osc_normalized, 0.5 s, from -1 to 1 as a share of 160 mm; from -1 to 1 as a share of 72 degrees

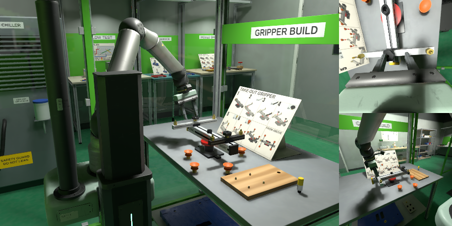R 294 -474 156, -22 -20 -96, 3 98 -21, 52. Base. Camera -831 186 518, 87 -42 -26, -44 -90 -1

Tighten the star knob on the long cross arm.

[-0.072, -0.059, -0.008, 0.000, 0.000, 0.000, 0.06, 0.000, 0.000, 0.000]
